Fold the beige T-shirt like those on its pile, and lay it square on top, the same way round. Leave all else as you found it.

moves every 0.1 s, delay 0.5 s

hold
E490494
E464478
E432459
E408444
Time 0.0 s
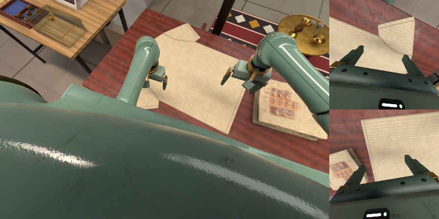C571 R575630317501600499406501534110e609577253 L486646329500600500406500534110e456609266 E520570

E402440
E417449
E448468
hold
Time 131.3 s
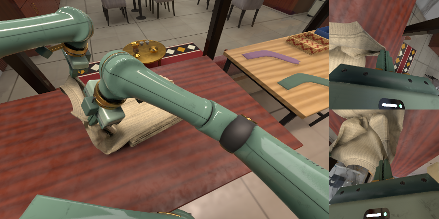C552 R448587303439579503550542424002e544575286 L411586354448584511451459577002e391535296 E508552

B511488500
B511487500
B511487500
B511487500
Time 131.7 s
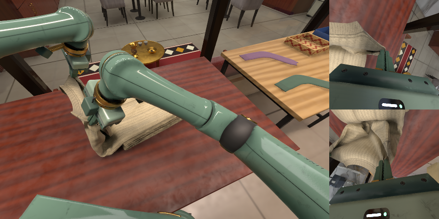C552 R448587303439579503550542424002e544575286 L411586354448584511451459577002e391535296 E508552

B512487500
B512487500
B511487500
B511487500
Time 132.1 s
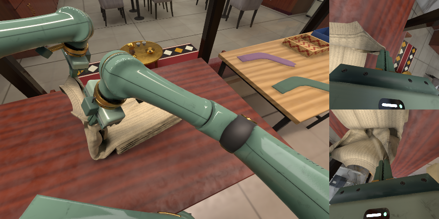C552 R448587303439579503550542424002e543575286 L411586354448584511451459577002e391535296 E508552

B511488501
B511488501
B511488500
B511488500
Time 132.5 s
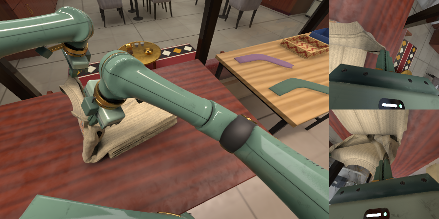C552 R448587303439579503550542424002e543575286 L411586354448584511451459577002e391535296 E508552

B510488500
B510488500
B510488500
B510489500
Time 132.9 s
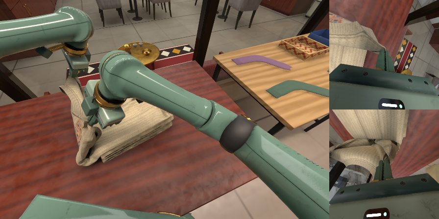C552 R448587303439579503550542424002e544575286 L411586354448584511451459577002e391535296 E508552

B509490500
B509490500
B509490500
B508491500
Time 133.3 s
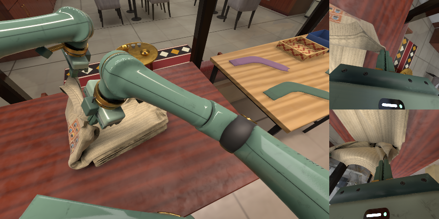C552 R448587303439579503550542424002e544575286 L411586354448584511451459577002e391535296 E508552

B508491500
B507491500
B506492500
B506493500
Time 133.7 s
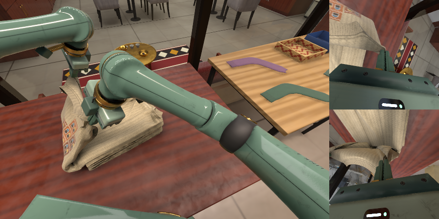C552 R448587303439579503550542424002e544575286 L411586354448584511451459577002e391535296 E508552

B506494500
B506494500
B505494500
B504495500
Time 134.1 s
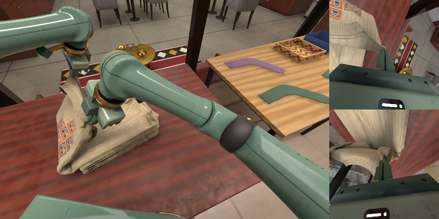C552 R448587303439579503549542424002e543575286 L411586354448584511451459577002e391535296 E508552

B504496500
B503497500
B502497500
hold
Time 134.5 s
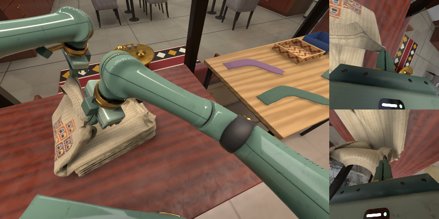C552 R448587303439579503550542424002e543575286 L411586354448584511451459577002e391535296 E508552

B501499500
hold
hold
hold
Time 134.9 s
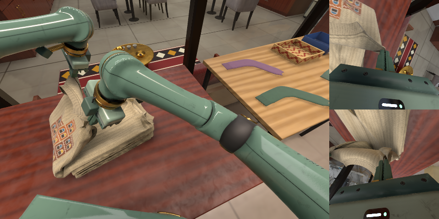C552 R448587303439579503550542424002e544575286 L411586354448584511451459577002e391535296 E508552

hold
hold
hold
hold
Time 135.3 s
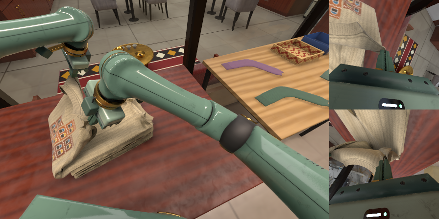C552 R448587303439579503550542424002e544575286 L411586354448584511451459577002e391535296 E508552

R503501501498498504500 L502501501499499503500
R505502502496497508500 L504503502497497506500
R506503503494496510500 L507503503496496507500
R506504503494495510500 L507502503497497507500
R505504503495495510500 L505503502497497507500
R505503502496495509500 L506504502497497506500
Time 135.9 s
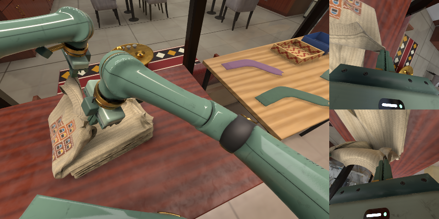C552 R448587303438578503550542424002e544577286 L411586354447584511451459577002e392535297 E508552

R506504503496496509500 L507504503497497506500
R507504504495496509500 L506504504498497506500
R506504504495496508500 L506504503498498505500
R506505504496496507500 L507505503498498505500
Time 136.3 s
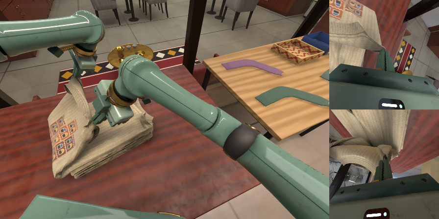C552 R450589304428569492549542424002e549584282 L414588355438579503451458577002e400534302 E508552

R506506503496496507500 L507505503498498505500
R507506503496496507500 L508505504498498505500
R507506504497497507500 L508505504498498504500
R507506504497497507500 L507505505498498504500
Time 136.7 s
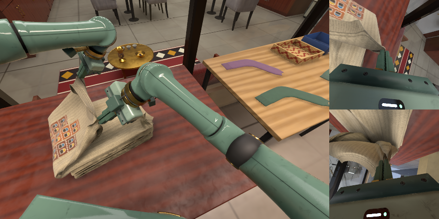C552 R452591306421559483548543424002e551587280 L416590357432574498451458576002e407534306 E508552

R507506504497496506500 L507506504499498504500
R507506504497496506500 L508506504499498504500
R507506505497497506500 L508506504499498503500
R507507504497498505500 L508506504499499503500
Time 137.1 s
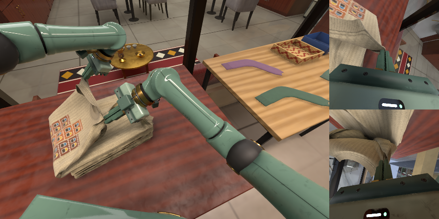C552 R455594308416547474548544424002e552591276 L420593359427568492452457576002e418537310 E508552

R504504502 L505503502
hold
R500499499500499500500 L499499499500500500500
hold
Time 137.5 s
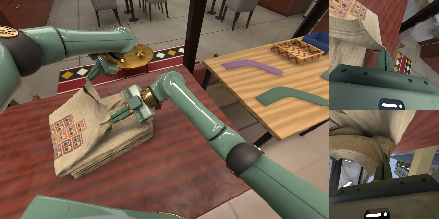C552 R458597310413538467548545424002e552593275 L423595361423563487451456576002e427541312 E508552

hold
R500500500
hold
hold
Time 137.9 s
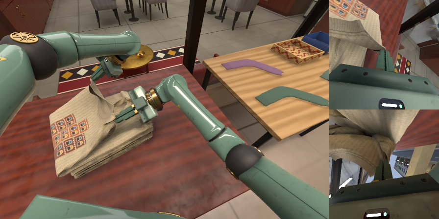C552 R460598311413534465547544424002e552593275 L425597362422561487452456576002e429542312 E508552

hold
hold
hold
hold
R499499499 L499500499
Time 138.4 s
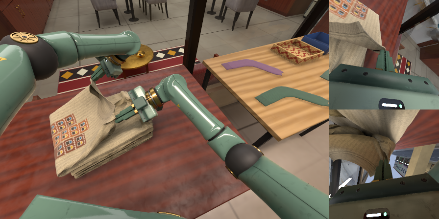C552 R460599311413534465548544424002e551593275 L425597362422561486452456576002e429542312 E508552

R496499498 L495500498500499500500 B501498499
R492499496 L490499495 B503495497
R489500495500499500500 L487499494500499500500 B504492495
R486500494 L484499493500499500500 B505490493
R484499493501499500500 L481499491500498500500 B506489493
R483499492501499501500 L480499490 B507488493
R483499493500498501500 L481499491500498500500 B506488493
R486500494 L484499492 B505490493
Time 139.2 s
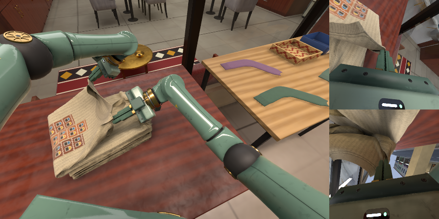C552 R457599310413534464549544425002e549592275 L421597360422561485451456575002e425541312 E508552

R489500494 L487499493 B505492494
R492499495 L491500495 B503495497
hold
hold
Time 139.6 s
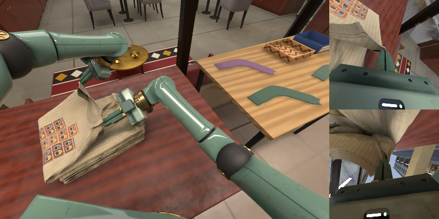C552 R449598307414533462550545426002e543591275 L413597357423562484449456574002e416539309 E508552

hold
hold
hold
hold
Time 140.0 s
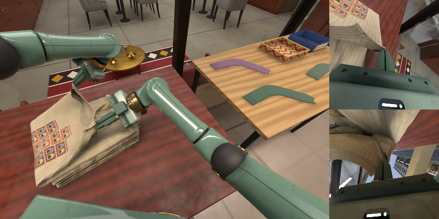C552 R446598305414533462550545426002e541591274 L409597355423561483449456574002e413539308 E508552

R503502502 L503503502
R507506504 L507506504
R509507506 L509507505
R509507505 L509507506
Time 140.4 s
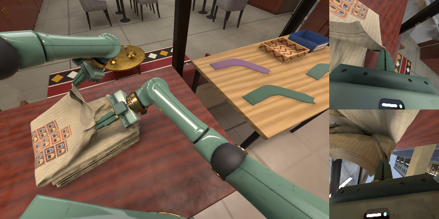C552 R446598305414533462550545426002e541591274 L409597355423561483449456574002e413539308 E508552

R508506504 L508506506
R508507505 L508506505501501499500
R508506505 L508506505
R508506505 L508507504
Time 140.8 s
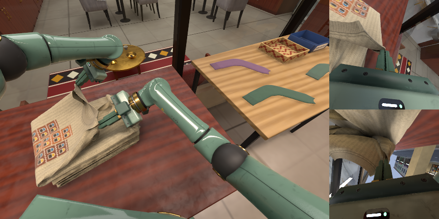C552 R448600307414533462550545426002e542591274 L411599356423561483449456574002e415540309 E508552

R507506505 L508507505
R507507505 L507506505
R507507505 L507506504
R508506505500500499500 L507506504501501500500
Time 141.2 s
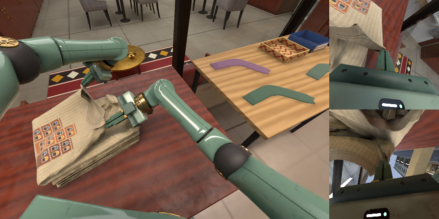C552 R452604309414533462550545426002e544591275 L415602359423562483449456574002e421544311 E508552

R507506504 L508506505501501499500
R507506504 L508506505
R507505505 L508506504
R507505505 L507506504
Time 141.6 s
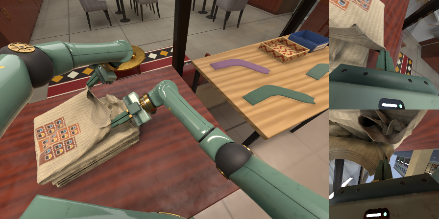C552 R455607312414533462550545426002e545591275 L418606361423562483449456574002e426548311 E508552

R507506504 L507506504501501499500
R506506504 L507505504
hold
R501501500 L501501500
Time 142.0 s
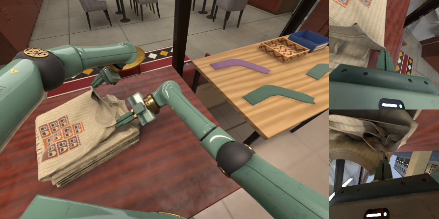C552 R458610314414534462551544426002e546591276 L421608363424563484449456574002e431551312 E508552

hold
hold
hold
hold
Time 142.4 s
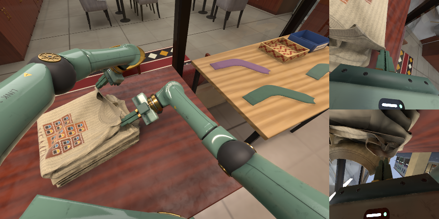C552 R460612316414534461551544426002e546590276 L424611365424564485449456574002e435553312 E508552

L501499500
L501499501
hold
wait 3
R502499500 L502499500
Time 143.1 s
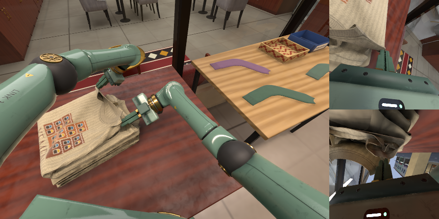C552 R460612316414534462551544426002e546590276 L424611365424564485449456574002e436553312 E508552

R505500501500500501500 L505499500501499500500
R506501501 L506500500
R506501501 L506501500501501499500
R505501501 L506501500
R505501501 L506500500
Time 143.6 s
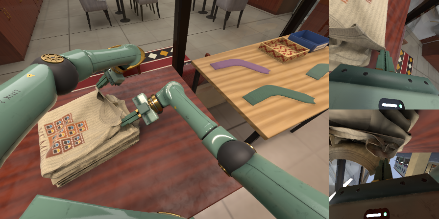C552 R461612316414534462551544426002e546590276 L424611365424564485449456574002e436553312 E508552

R505501501 L506500501501500499500
R506501501 L506500501
R505501501 L506500501501501499500
R505501501 L506501501
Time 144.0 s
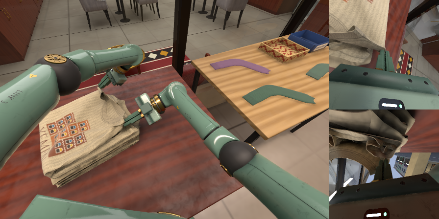C552 R463613317414533462550545426002e548591276 L427611365425565486449456574002e438553312 E508552

R505501501 L505501501501501499500
R505501501 L505501501501501499500
R505502501 L505501501501501499500
R505502502 L505501501501500499500
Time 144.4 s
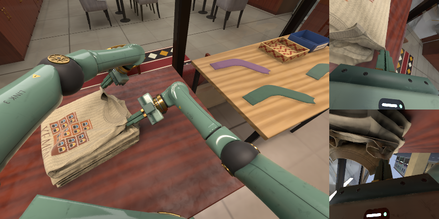C552 R465613317414533462550545426002e549591276 L429612366426566487449456574002e439554312 E508552

L504501501501500499500
hold
L500499499
hold
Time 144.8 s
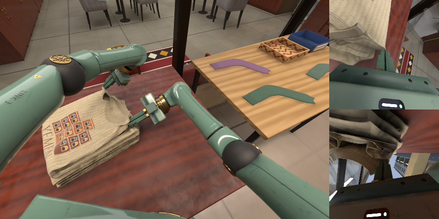C552 R467614318414533462550545426002e550591276 L431612367426567489449456574002e441554312 E508552

hold
hold
hold
R502501498500499501500 L502502499501501501500
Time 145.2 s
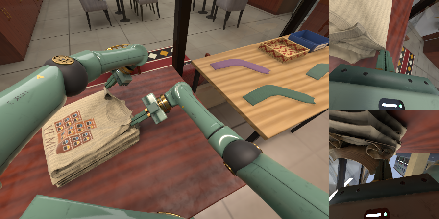C552 R468615318414533462550545426002e550591277 L432613367427568489448456573002e441554312 E508552

R504503498499498503500 L504504498503501502500
R504503498498498503500 L504504498
R503501498499498502532 L503502499502500501532
hold
R501500500500500500500
hold
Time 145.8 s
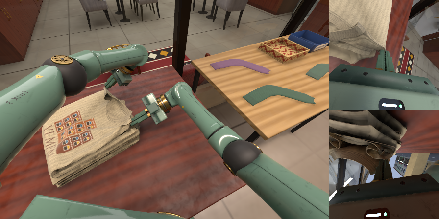C552 R469615318414532461551545426002e550591277 L433614367426567491449455573002e441554312 E508552

hold
hold
R500499499
L500499500501501499500
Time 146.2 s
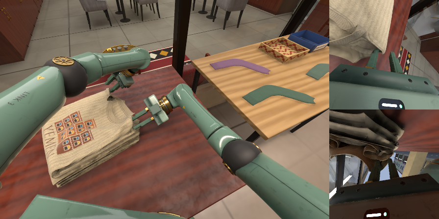C552 R470616318414529458551545427034e549590277 L434614366425566492450452572034e441555312 E508552

R501499500500500499504 L501498501501501499504
R504497502 L503496502501501498500
R508495504501501498500 L505493503502502496500
R512493506502503495500 L506490505502503495500
R515491507502503493500 L506487506502504494500
R516489507503503493500 L507485505502504493500
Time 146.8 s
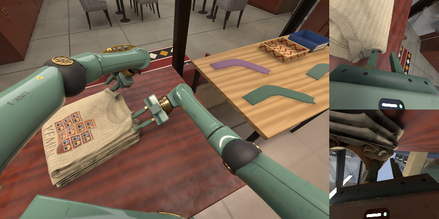C552 R470616318414529458551545427034e550590277 L434614366426567494450452572034e440554312 E508552

R514488506503504493504 L506484504502503493504
R511488505503504492500 L505483503502503493500
R509487504503504492504 L504483502502503493500
R509485503503504491500 L503482502502503493500
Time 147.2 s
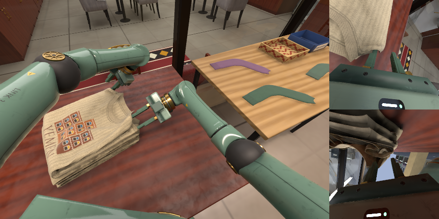C552 R474613320415535461551543426038e555590278 L436611368430571498450453573038e436550312 E508552

R509483503504504490500 L503481502502503493504
R508482503504504490500 L503479502501503493500
R507481503504504490504 L502479501501503493500
R507479503504504489500 L502478501501503493500
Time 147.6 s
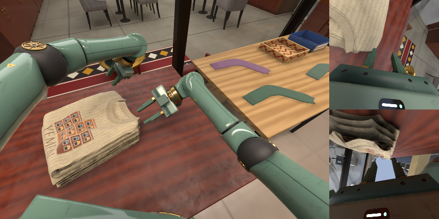C552 R480608323417547468552541425044e562589279 L438604370438578504449456574042e429544312 E508552

R506478502505504488500 L502477500501503492504
R505476501505504487500 L501475500501502492500
R504477501505504487500 L500476499500502493500
R502485500503503492500 L500484500500502496500
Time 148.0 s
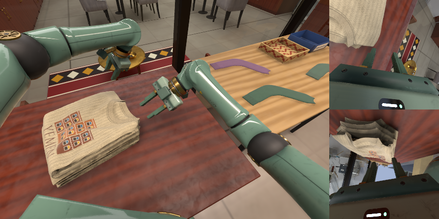C552 R483601324424560477553537424048e568584282 L440596371447584509448459576046e423539311 E508552

R501495500501501498505
hold
R500500500500500500497
hold
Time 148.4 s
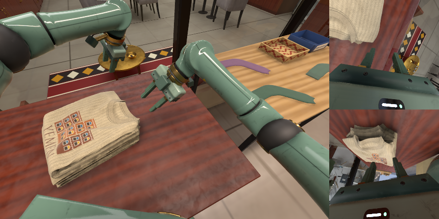C552 R486590325435575487554533423048e570574288 L440585372457590512447464577050e417534310 E508552

hold
R500499499
hold
hold
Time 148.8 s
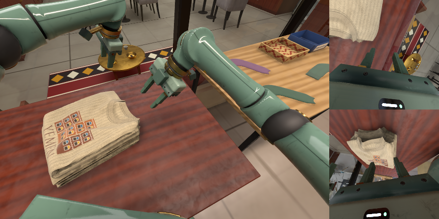C552 R486588326438578489554532422053e571572289 L440583372459591513447466578050e417533309 E508552

hold
hold
hold
hold
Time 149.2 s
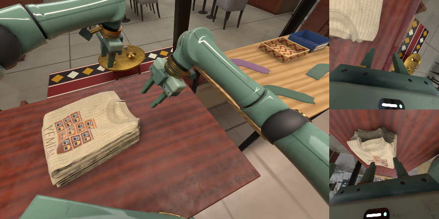C552 R486588326438578489554532422050e571572289 L440583372459590513447466578050e417533310 E508552

hold
hold
hold
hold
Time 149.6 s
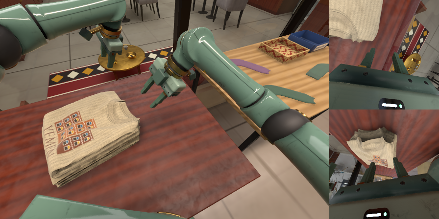C552 R486588326438578489554532422050e571572289 L440583372459590513447465578050e417533310 E508552

hold
hold
hold
hold
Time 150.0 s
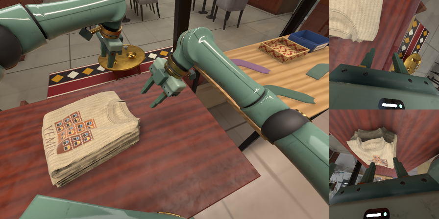C552 R486588326438578489554532422050e571572289 L440583372459590513447465578050e417533310 E508552

done
